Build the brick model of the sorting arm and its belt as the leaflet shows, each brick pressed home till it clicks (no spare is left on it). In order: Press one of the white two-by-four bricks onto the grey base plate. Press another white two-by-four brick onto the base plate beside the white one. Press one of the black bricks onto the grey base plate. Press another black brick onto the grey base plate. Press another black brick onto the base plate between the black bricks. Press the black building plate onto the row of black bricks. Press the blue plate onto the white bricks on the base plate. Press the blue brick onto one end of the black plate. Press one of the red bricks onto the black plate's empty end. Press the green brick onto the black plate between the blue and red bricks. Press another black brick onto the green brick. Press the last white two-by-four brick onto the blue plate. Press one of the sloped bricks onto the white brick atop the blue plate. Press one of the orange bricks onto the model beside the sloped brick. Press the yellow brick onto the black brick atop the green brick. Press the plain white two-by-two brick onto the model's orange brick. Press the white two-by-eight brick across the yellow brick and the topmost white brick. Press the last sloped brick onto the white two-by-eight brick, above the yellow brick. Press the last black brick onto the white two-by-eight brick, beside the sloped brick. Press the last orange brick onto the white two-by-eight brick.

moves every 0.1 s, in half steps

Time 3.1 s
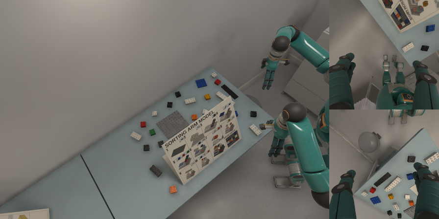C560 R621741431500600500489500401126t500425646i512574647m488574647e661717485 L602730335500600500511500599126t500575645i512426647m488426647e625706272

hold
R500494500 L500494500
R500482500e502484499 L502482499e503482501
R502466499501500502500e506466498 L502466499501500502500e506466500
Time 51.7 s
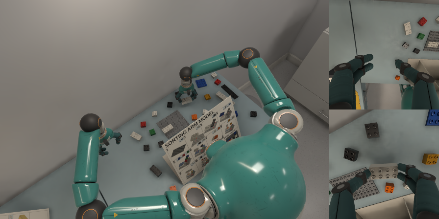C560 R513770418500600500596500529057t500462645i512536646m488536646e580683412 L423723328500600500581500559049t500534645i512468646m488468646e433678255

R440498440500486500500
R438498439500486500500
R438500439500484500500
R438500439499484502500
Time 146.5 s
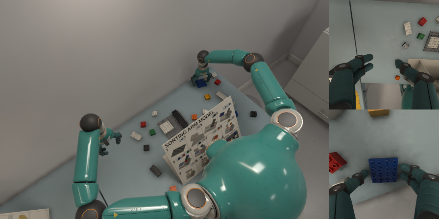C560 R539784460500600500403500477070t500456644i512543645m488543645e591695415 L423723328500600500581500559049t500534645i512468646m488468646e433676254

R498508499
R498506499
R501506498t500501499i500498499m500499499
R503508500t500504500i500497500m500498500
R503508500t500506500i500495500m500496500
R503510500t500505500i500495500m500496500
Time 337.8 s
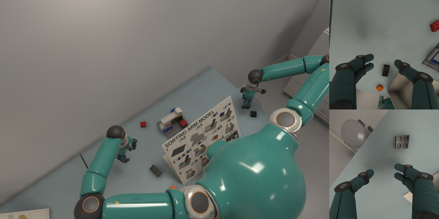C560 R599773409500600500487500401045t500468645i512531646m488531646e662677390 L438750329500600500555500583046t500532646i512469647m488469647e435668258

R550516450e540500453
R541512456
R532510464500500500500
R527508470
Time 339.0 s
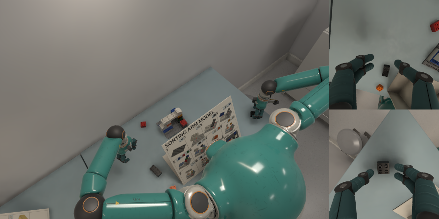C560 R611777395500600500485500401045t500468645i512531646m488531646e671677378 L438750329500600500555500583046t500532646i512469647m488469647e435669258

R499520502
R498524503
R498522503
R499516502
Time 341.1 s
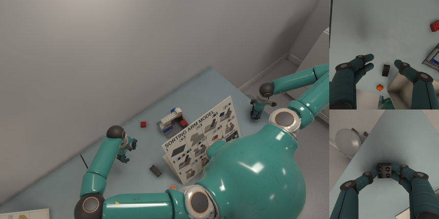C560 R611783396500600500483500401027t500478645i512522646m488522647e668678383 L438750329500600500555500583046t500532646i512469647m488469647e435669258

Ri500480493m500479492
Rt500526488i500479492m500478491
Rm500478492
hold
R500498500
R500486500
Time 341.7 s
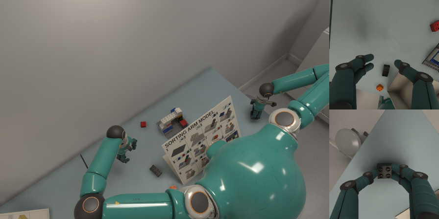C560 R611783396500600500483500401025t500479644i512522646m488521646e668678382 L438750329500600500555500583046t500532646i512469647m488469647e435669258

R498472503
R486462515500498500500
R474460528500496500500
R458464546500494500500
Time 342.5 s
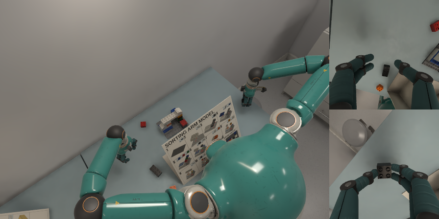C560 R596769412500600500491500400025t500479644i512522646m488521646e660678392 L438750329500600500555500583046t500532646i512469647m488469647e435669258

R430468550500486500500
R430466547500484500500e439492544
R428466546502484501500
R428466546502484501500
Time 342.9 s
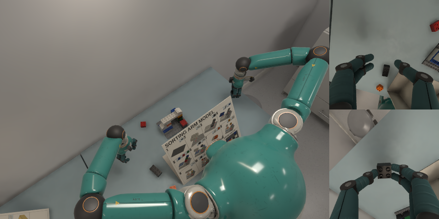C560 R580762423500600500503500400025t500479644i512522646m488521646e647676402 L438750329500600500555500583046t500532646i512469647m488469647e435669258

R429468545500484500500
R428466539500484500500
R428466526502484501500
R425472497503482500500
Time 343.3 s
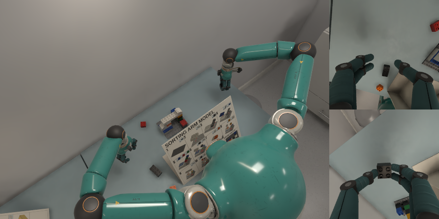C560 R565754431500600500515500401025t500479644i512522646m488521646e633676409 L438750329500600500555500583046t500532646i512469647m488469647e435669258

R423480470501482498500e437488518
R421484456500484500500
R422484454500486503500
R426488452500484500500
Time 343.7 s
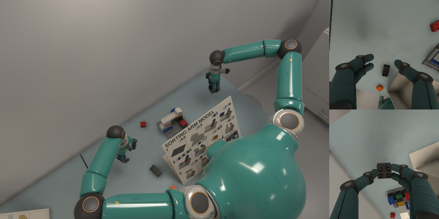C560 R548750423500600500527500404025t500479644i512522646m488521646e619674412 L438750329500600500555500583046t500532646i512469647m488469647e435668258

R426484452500484500500e432488507
R424482451500484500500
R426482452500484500500
R426480455499484502500
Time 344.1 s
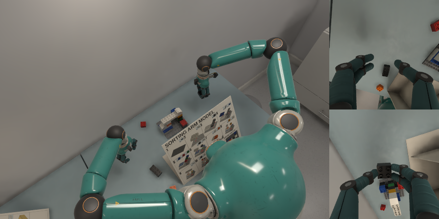C560 R533747414500600500537500407025t500479644i512522646m488521646e604672413 L438751329500600500555500583046t500532646i512469647m488469647e435669258

R428490456499486502500
R426494452500488500500
R424498451500490500500
R424498451500490500500e422496481
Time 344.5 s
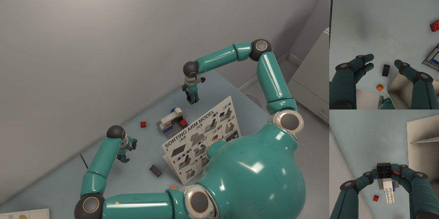C560 R517745403500600500546500411025t500479644i512522646m488521646e588672411 L438750329500600500555500583046t500532646i512469647m488469647e435669258

R427498451500492500500
R427498451499492502500
R430502453500492503500
R441510458502494501500
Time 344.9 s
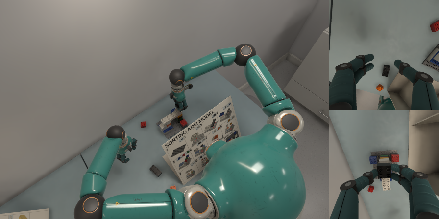C560 R501745393500600500552500415025t500479644i512522646m488521646e571673406 L438750329500600500555500583046t500532646i512469647m488469647e435669258

R452518464500496500500t500525489
R470530477
R488536493499498502500
R497530500
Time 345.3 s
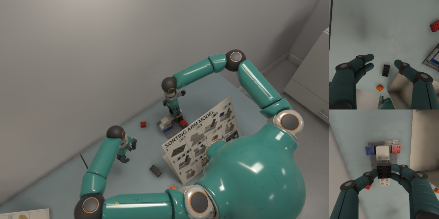C560 R492751386500600500555500416025t500479644i512522646m488521646e563677403 L438750329500600500555500583046t500532646i512469647m488469647e435669258

R500518500
R500510500
R500506500
hold
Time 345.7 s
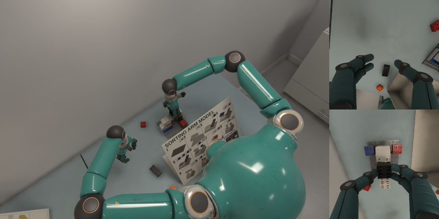C560 R492753386500600499555500416025t500479644i512522646m488521646e563678403 L438750329500600500555500583046t500532646i512469647m488469647e435669258

R499502502
hold
R500500500
hold
hold
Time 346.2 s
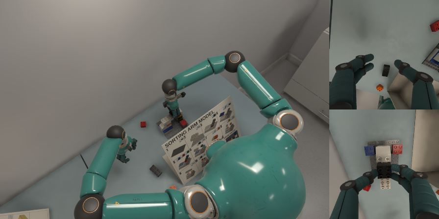C560 R492754387500600499555500416025t500479644i512522646m488521646e563678403 L438750329500600500555500583046t500532646i512469647m488469647e435669258

R503500502
R506502505
R506502502501498498500
R504502501
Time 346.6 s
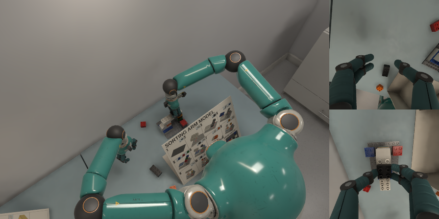C560 R493754387500600500556500417025t500479644i512522646m488521646e564678404 L438750329500600500555500583046t500532646i512469647m488469647e435669258

hold
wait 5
R502502501
hold
R499502502
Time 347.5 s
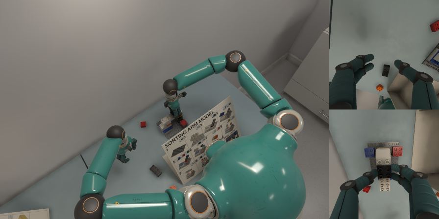C560 R493754387500600500556500417025t500479644i512522646m488521646e564678404 L438750329500600500555500583046t500532646i512469647m488469647e435669258

hold
R500504500
R500504500
R500504500
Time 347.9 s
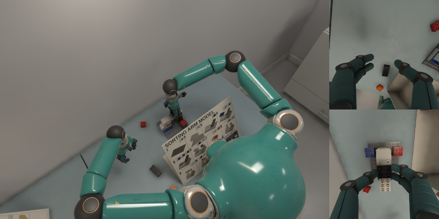C560 R493755387500600500556500417025t500479645i512521646m488521646e564679404 L438750329500600500555500583046t500532646i512469647m488469647e435669258

R500506500
hold
R500508500
hold
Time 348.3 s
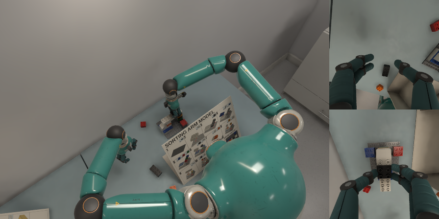C560 R493755387500600500556500417025t500479645i512521646m488521646e564679404 L438750329500600500555500583046t500532646i512469647m488469647e435669258

R500508500
hold
hold
R500504500
R500502500
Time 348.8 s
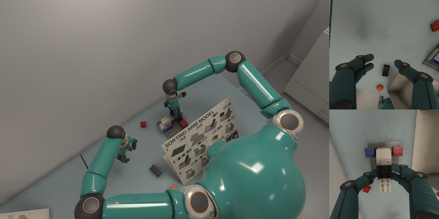C560 R493755387500600500556500417025t500479645i512521646m488521646e564679404 L438750329500600500555500583046t500532646i512469647m488469647e435669258

R501500498
R501498498
hold
hold
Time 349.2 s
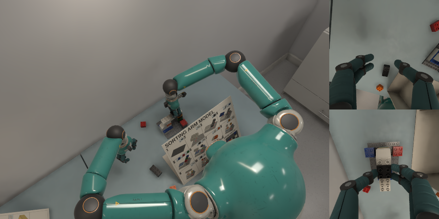C560 R493755387501600500556500417025t500479645i512521646m488521646e564679404 L438750329500600500555500583046t500532646i512469647m488469647e435669258

R500502500
R501504498500502500500
R501504498
R500504500
R500506500
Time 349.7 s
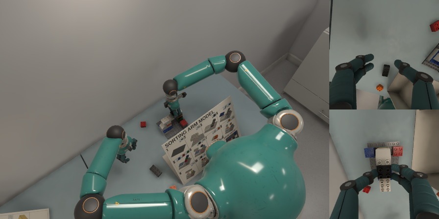C560 R493755387500600500555500416025t500479645i512521646m488521646e564679404 L438750329500600500555500583046t500532646i512469647m488469647e435669258

hold
R500506500
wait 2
R500510500
R500512500
R500516500
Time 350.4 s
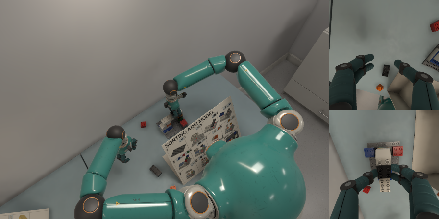C560 R493755387500600500555500416025t500479644i512521646m488521646e564679404 L438750329500600500555500583046t500532646i512469647m488469647e435669258

R500518500t500524490i500479492m500477491
R500518500
R500518500
R500520500
